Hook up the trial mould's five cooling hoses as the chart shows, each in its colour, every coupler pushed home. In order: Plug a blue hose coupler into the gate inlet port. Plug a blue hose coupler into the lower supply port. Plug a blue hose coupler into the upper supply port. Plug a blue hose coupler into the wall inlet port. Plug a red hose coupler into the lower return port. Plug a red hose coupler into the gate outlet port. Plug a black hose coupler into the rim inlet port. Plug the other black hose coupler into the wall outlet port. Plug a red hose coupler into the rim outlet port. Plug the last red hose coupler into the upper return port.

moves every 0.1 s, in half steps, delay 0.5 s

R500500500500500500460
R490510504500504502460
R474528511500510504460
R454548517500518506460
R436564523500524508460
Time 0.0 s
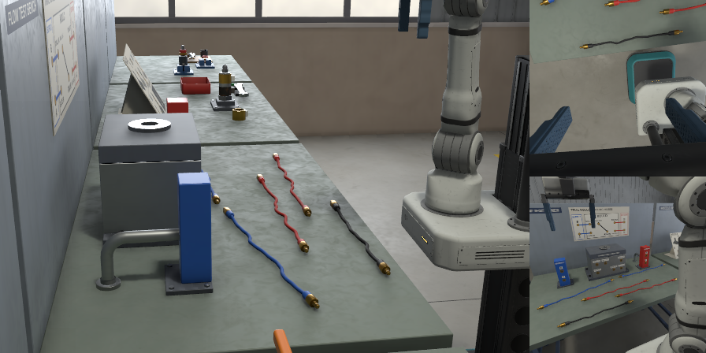C519 R572546607500600501489499599110e618529676

R429574527498528510460
R427576527500530510460
R425576530500530510461
R425578528502528510500
R425578530502528512500
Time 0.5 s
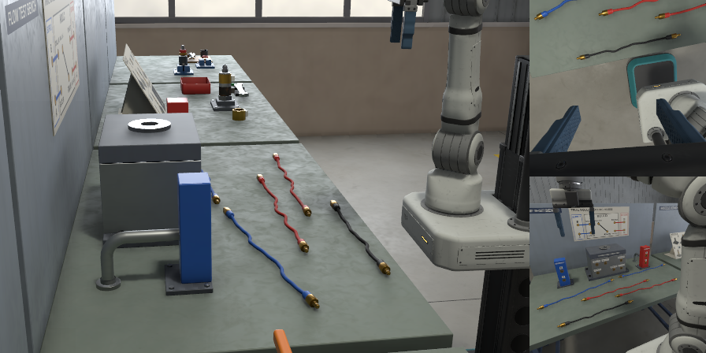C519 R565553610497600501498499600084e619529678

R425578530502530512500
R425576530504530510500
R427576529504530510500
R427578529504528510500
R427578529504528510500
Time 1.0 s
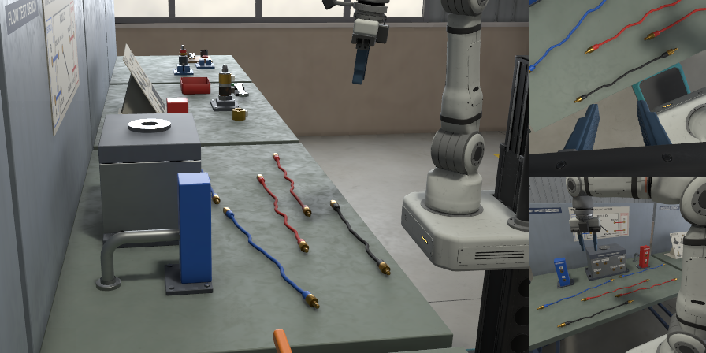C519 R546574618489599503525499597039e618528681

R425578530506530510500
R425578530506530510500
R427576529506530510500
R427576529506528508500
R427578529506528508500
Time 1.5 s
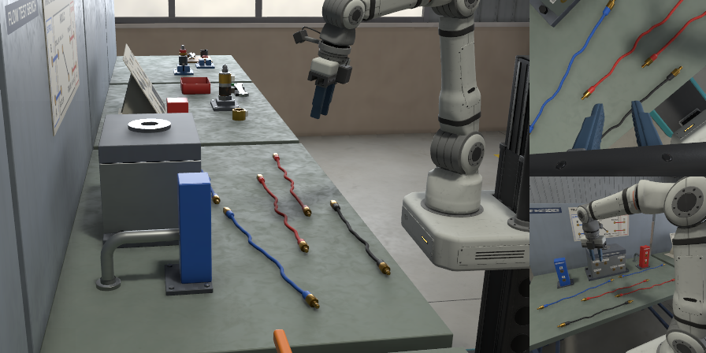C519 R526595626483598511550499587032e611530677

R427578531506530508500
R429576531508530508500
R427576531508530508500
R427578529508528508500
R429576529508528506500
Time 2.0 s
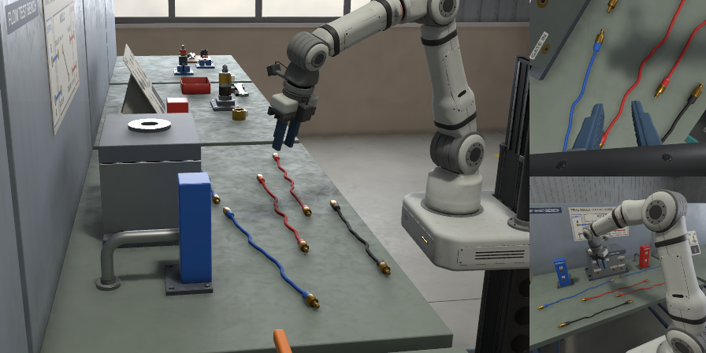C519 R507616634480596521571499570032e597534670

R440566525508524506500
R454550521506518504500
R474528513504512502500
R490510504
hold
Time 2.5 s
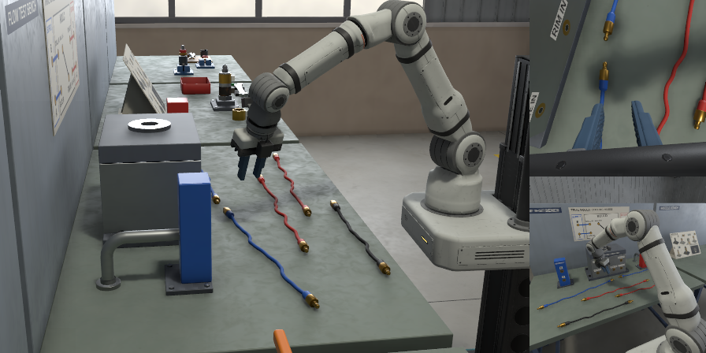C519 R487637643482592533588500548032e577544663

hold
R500502500
R498518500
R498536498
R498550498500502500500
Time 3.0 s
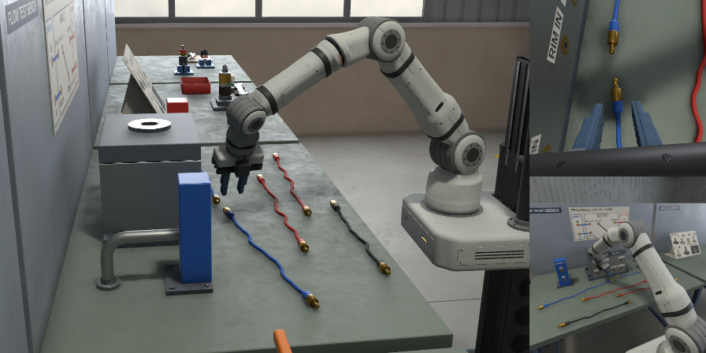C519 R479646647485591539593499537032e565554659

R498556496
R500552498
R500540498
R500524500
R500512500
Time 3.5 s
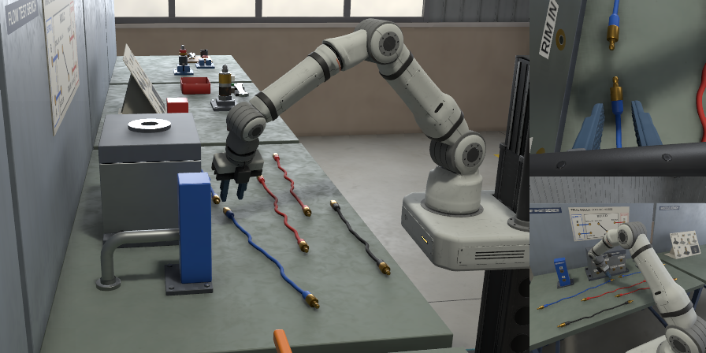C519 R479651647485591539593499537032e564555659

hold
hold
R500500500500500502468
hold
hold
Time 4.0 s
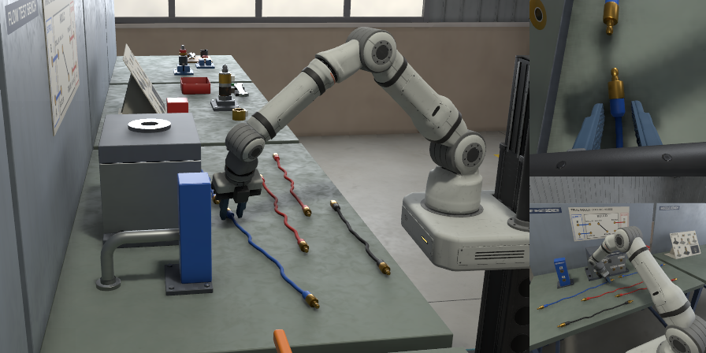C519 R479662646485591539593499536032e560560657

hold
hold
hold
hold
hold
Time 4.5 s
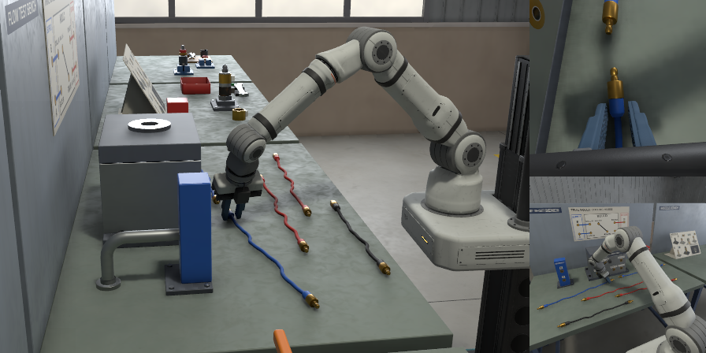C519 R479662646484591540593500536019e560560656

R502480496
R504460492500498500500
R506452488500488500500
R506462486500476498500
R504478484500468500500
R502490486500466500500
R502494488500464500500
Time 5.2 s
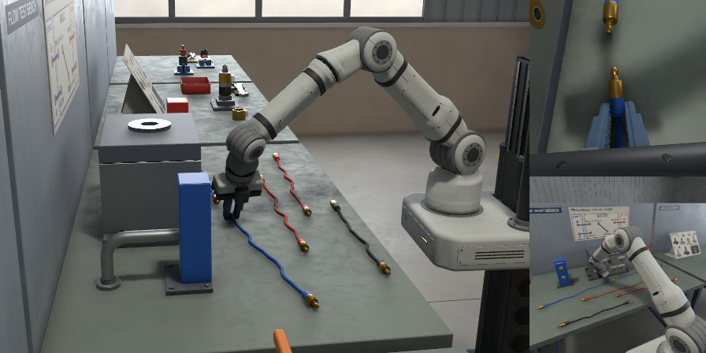C519 R479661646484591540593500536015e560559657

R500496488500464500500
R502494488500464500500
R502496488500466500500
R502496488500466500500
R502496488500464500500
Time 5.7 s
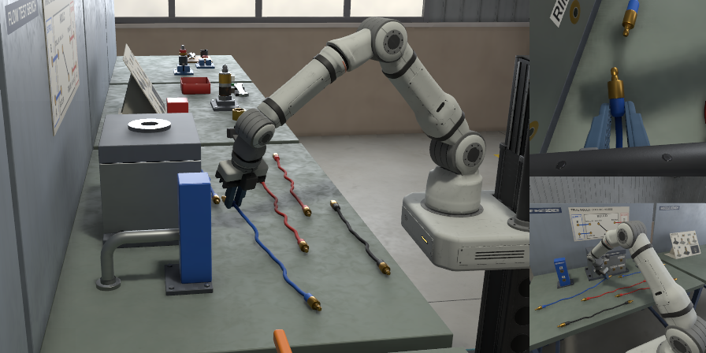C519 R480653642476591535583500556015e566554658

R504496488500464500500
R502494488500466500500
R502494488500466500500
R502496488500464500500
R504496488500464500500
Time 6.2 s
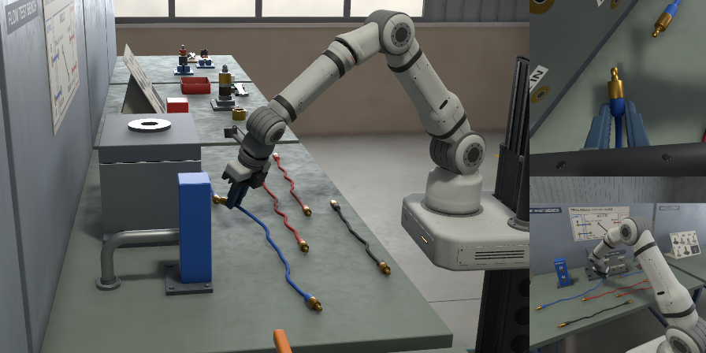C519 R480652639466591526561500580015e570550660

R504494488500464500500
R504496486500466500500
R504496486500466500500
R504494488500466500500
R506494490500466500500
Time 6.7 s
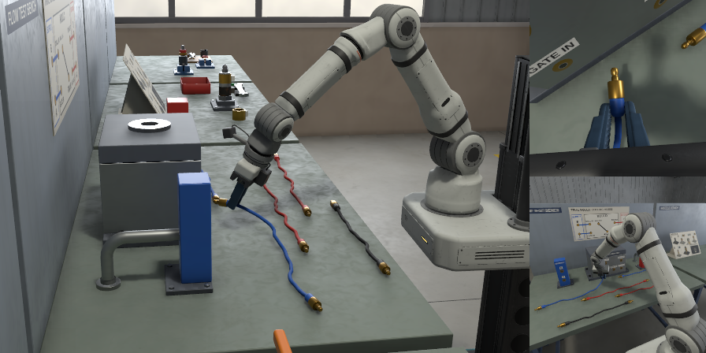C519 R480651636460591513531500595015e574546662

R504496492498472500500
R502498492500480500500
hold
hold
hold
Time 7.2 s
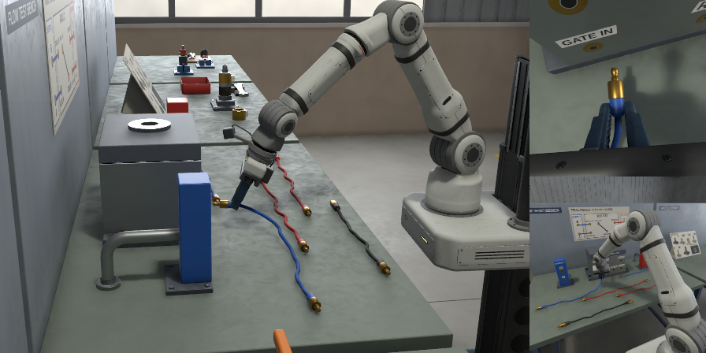C519 R481650632458591500499500600015e576544665

hold
R486498496500500498500
R472498493
R468498493
R472498497
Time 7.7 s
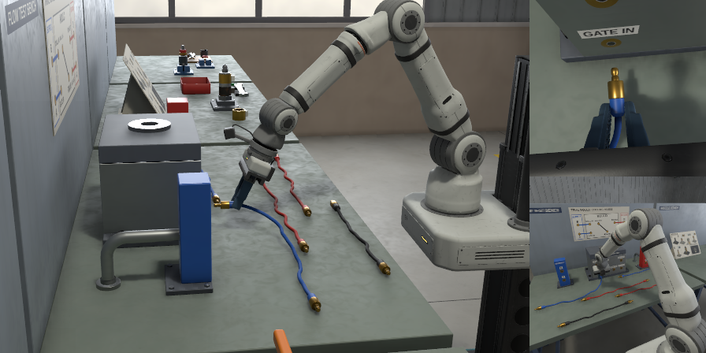C519 R482649631458591494484500599015e577544666

R480496498
R486500498
R492502498
R494504500
R492502500
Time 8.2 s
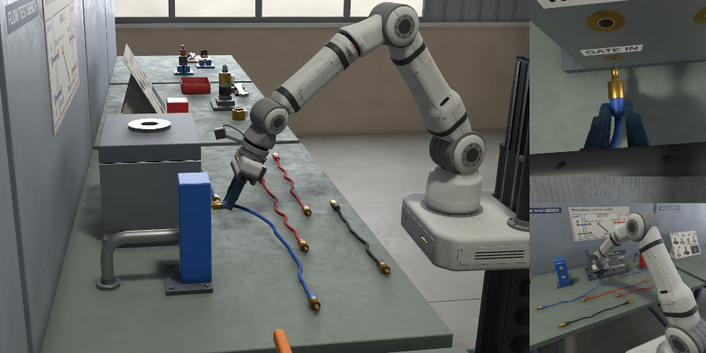C519 R476649629459591494484500599015e574546665

R488498498
R480498498
R474498497
R470498497
R466498495
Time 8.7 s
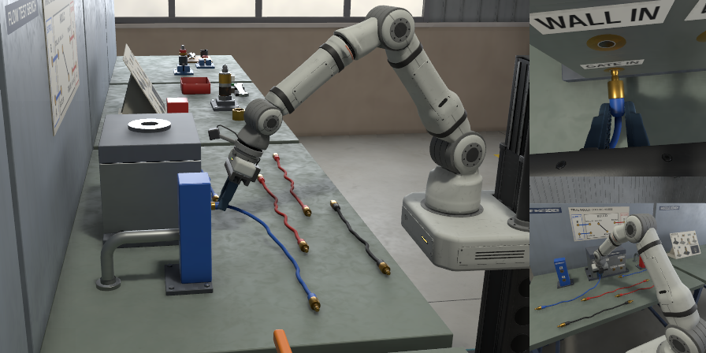C519 R473649629459591493484500599015e571548664

R468498495
R480498498
R492498500
R504498502
R506498502
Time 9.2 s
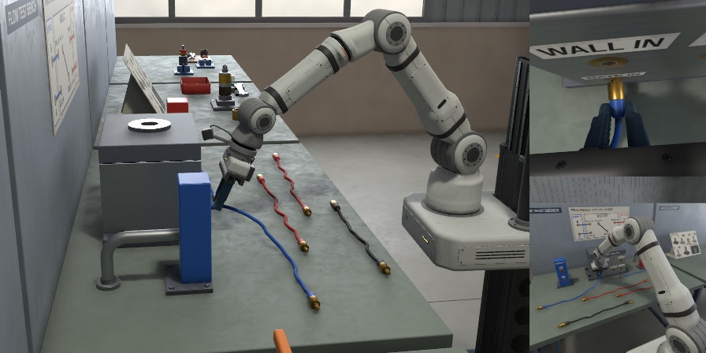C519 R470649628461592494484500599016e568550663

hold
hold
R506496502500500500515
hold
hold
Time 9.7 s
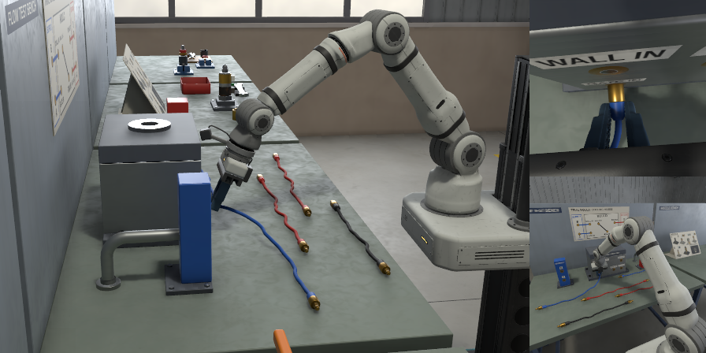C519 R469650628460591494484500599015e568550663

hold
R506492500
R520476502
R532468489500492500500
R535476463500480500500
R537490443500472500500
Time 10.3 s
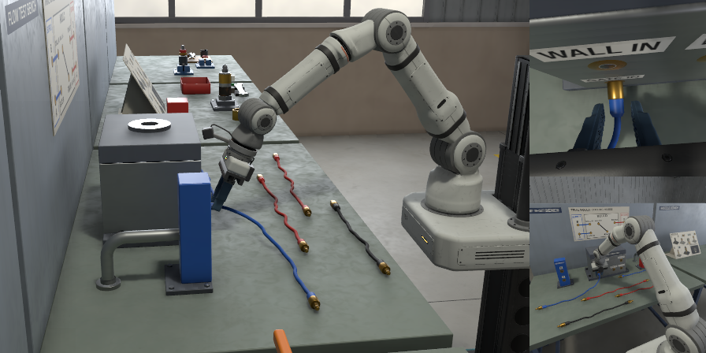C519 R470649628459591493484500599030e569550664

R539500431500466500500
R539500427500464500500
R539500425500464500500
R541502427500464500500
R541502427500462500500
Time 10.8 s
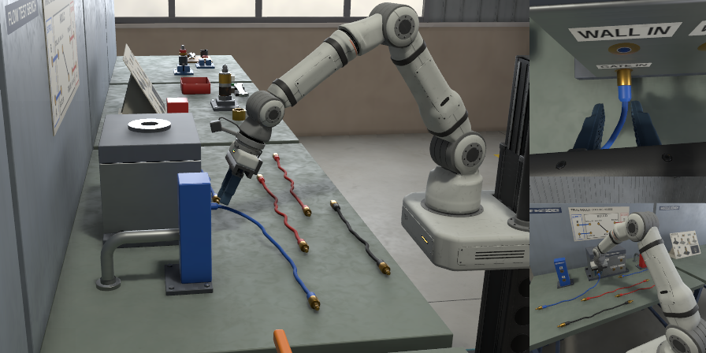C519 R475644625460591491477500597030e574546664

R541502427498462500500
R539502427498464500500
R539500429500464500500
R541500427500464500500
R541502429500464500500
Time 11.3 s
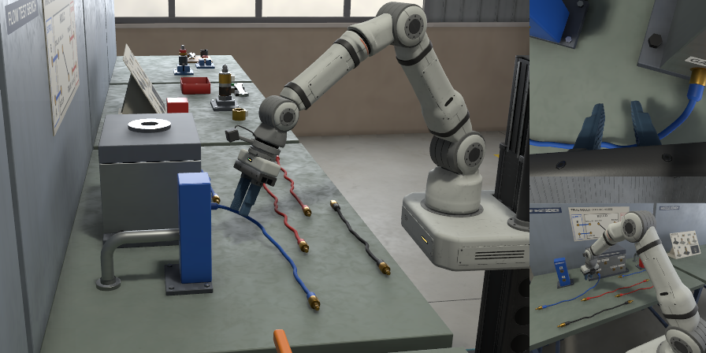C519 R486644606464591479448499585030e577545659

R541502429498464500500
R541502427498464498500
R541502429500464498500
R541500429500462500500
R543500429498462500500
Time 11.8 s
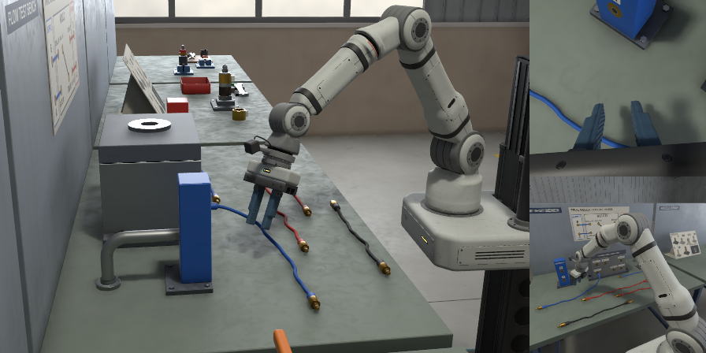C519 R496645587473591468422499563030e578547653

R541500429498464500500
R541502429500464500500
R541502431500464500500
R541502431498464500500
R537500441498468500500
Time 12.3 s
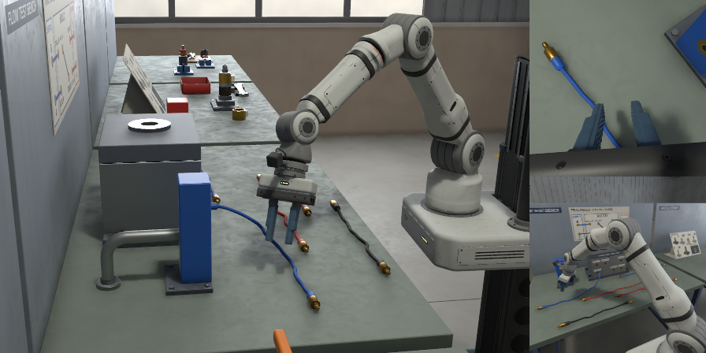C519 R507645567486591461406500533030e578551645

R527500455500476500500
R517500474500486500500
R508500488
hold
hold
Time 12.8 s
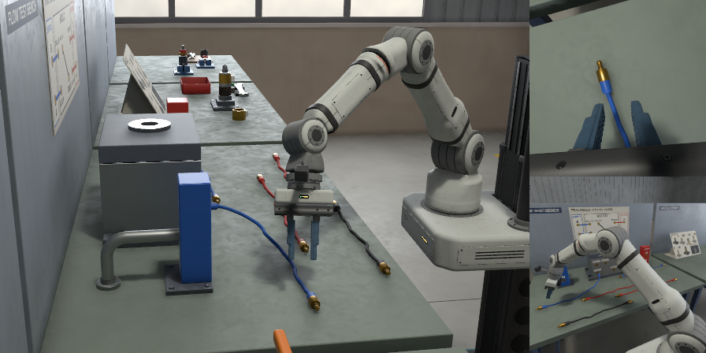C519 R517646548500591458400500500030e577558636

R498518502500498500500
R496536502500496500500
R494554502500494500500
R496558500500494500500
R498552500
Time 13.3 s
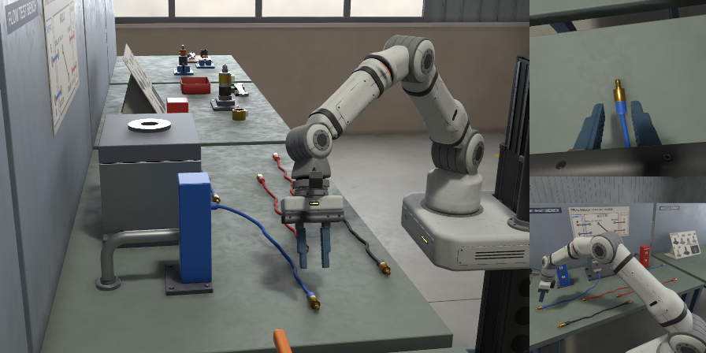C519 R521646542505591458401500488030e577561632

R500540500
R500524502
R500512500
R500506500
hold
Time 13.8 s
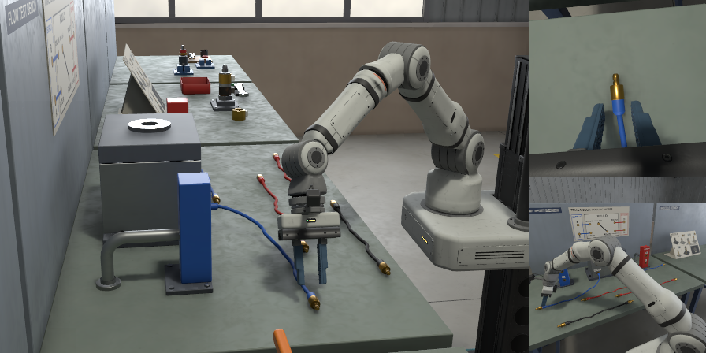C519 R521656542507591459401500484030e574565630

hold
R500502500500500500470
hold
R500502500
hold
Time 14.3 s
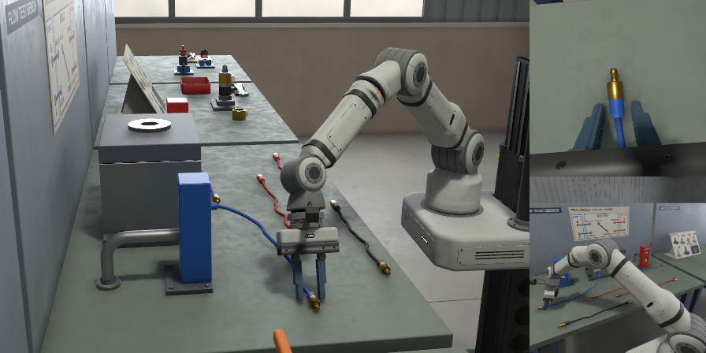C519 R520662542507591459401500484030e573568628

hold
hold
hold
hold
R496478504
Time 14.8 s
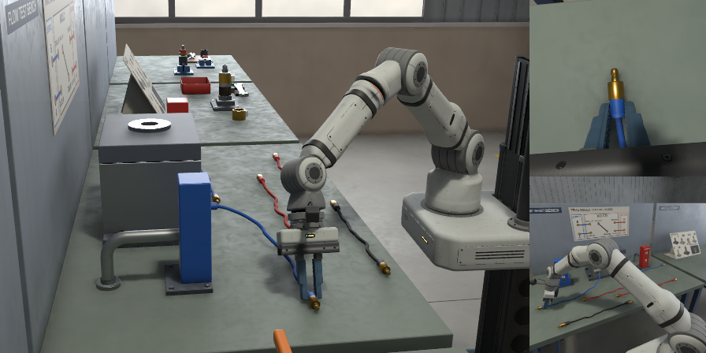C519 R521662542507591458401500484015e573568628

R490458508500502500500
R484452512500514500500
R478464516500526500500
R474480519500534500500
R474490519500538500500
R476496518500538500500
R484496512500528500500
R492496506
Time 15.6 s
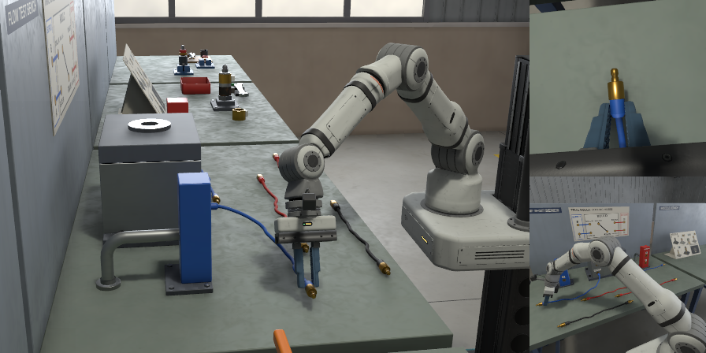C519 R519656544505591458401500488017e574565631

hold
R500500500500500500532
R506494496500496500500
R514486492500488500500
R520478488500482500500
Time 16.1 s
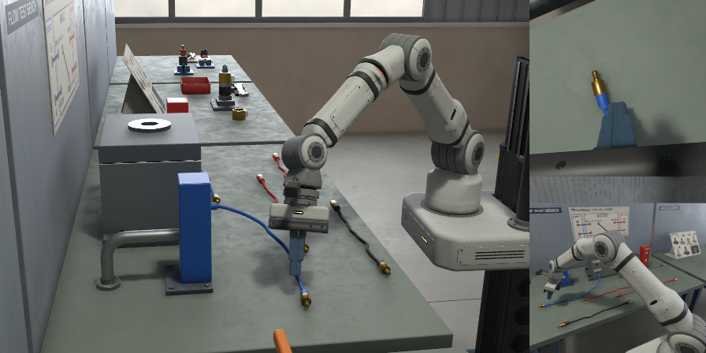C519 R513653548492591459402500519000e576560634

R524472486500478500500
R522474486500480500500
R518480488500486500500
R510490494500492500500
hold
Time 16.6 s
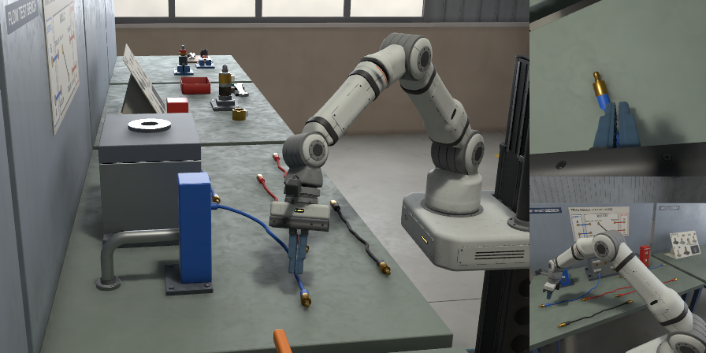C519 R514651547493591458401500516007e576560634

hold
R498518500500498500500
R496536500498496500500
R496554502498494500500
R496558502500494500500
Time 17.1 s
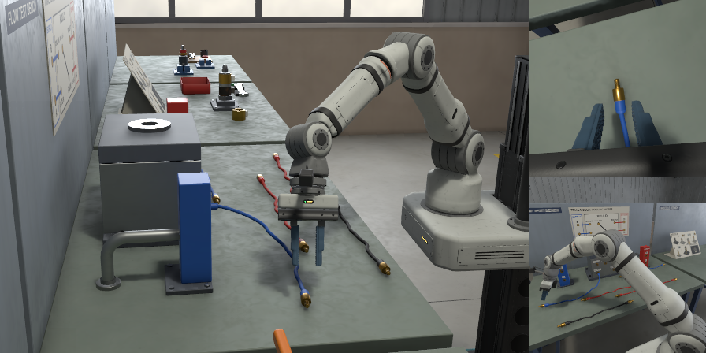C519 R518646544499591458400500501032e577560634

R498552502500496500500
R498542500500498500500
R500526500
R500512500
R502504500
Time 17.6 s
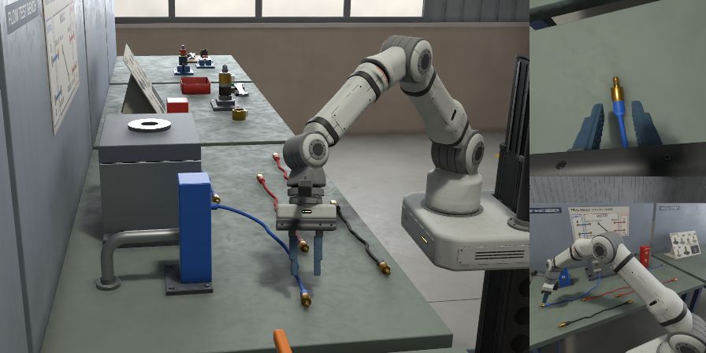C519 R518653544501590457400500498032e575562632

R500502500500500500468
hold
hold
hold
R498502500
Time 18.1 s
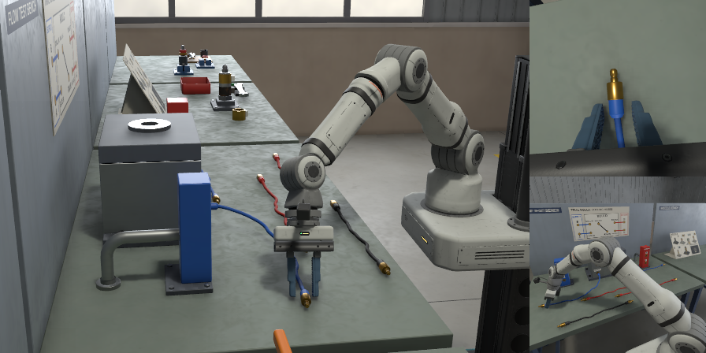C519 R517662545502591458400500496032e573566630

hold
hold
hold
R496478504
R490456508500504500500
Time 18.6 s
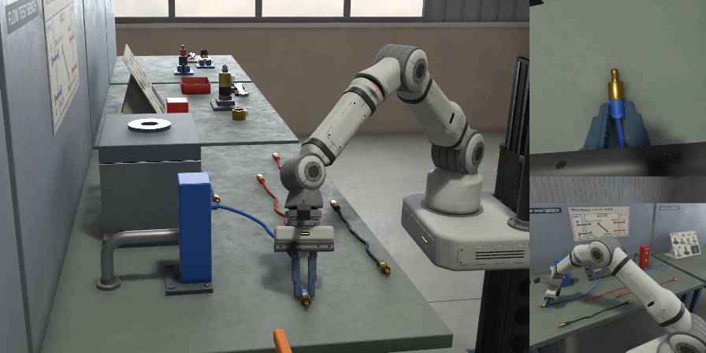C519 R517662545502590457400500496016e573566630

R484452514500516500500
R478466518500528500500
R476480518500534500500
R474488517500536500500
R476494516500536500500
R476496518500538500500
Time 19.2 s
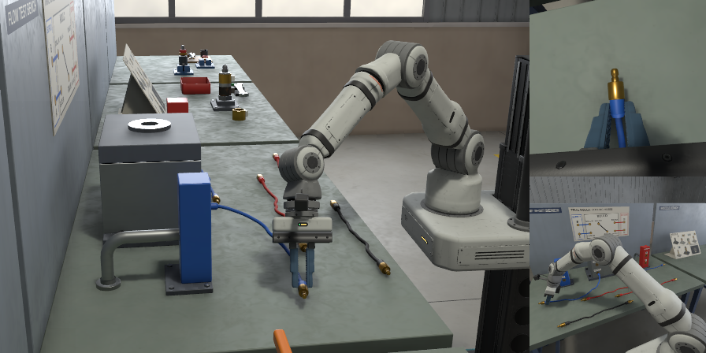C519 R516657546501590457400500499015e573564631

R478496518500538500500
R478496518502538500500
R478496518502536500500
R478494518500536500500
R478494518500538500500
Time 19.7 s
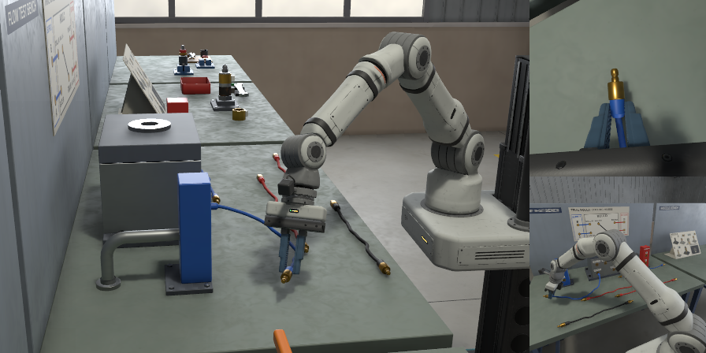C519 R510653550487591459405500530015e575560635

R478496518500538500500
R478496518500538500500
R476496520500538500500
R478496520500538500500
R478496520500538500500
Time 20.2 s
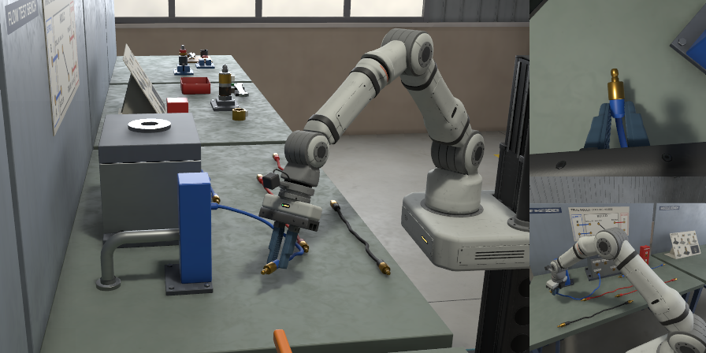C519 R504652556475591466421500561015e577558636

R480496520502538500500
R480496520502538500500
R478496520500536500500
R480494520500536500500
R484496516500530500500
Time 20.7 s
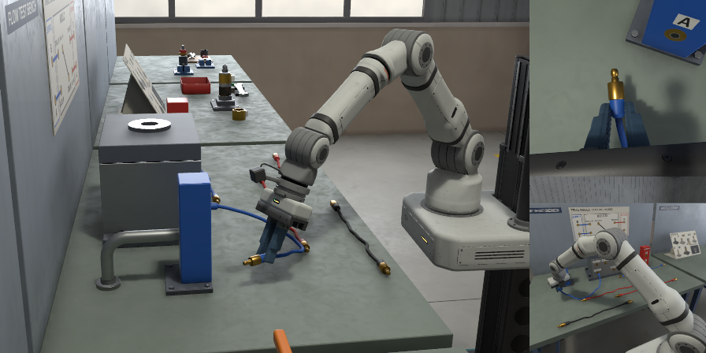C519 R498651561465591477447500585015e577558636

R490498510500520500500
R494498506500510500500
R498498502
hold
hold
